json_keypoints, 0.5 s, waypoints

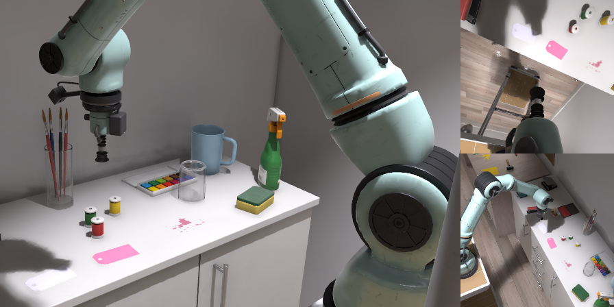R 814 19 247, -1 0 -100, 62 -79 0, 40. Camera 0 516 627, 66 -67 -35, -69 -72 7
{"arm": {"points": [814.6, 18.7, 367.2, 795.4, 42.1, 247.3, 832.5, -5.1, 247.1]}}

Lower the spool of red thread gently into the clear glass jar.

{"arm": {"points": [943.9, -47.7, 275.2, 919.2, -30.2, 155.3, 967.8, -65.5, 155.1]}}
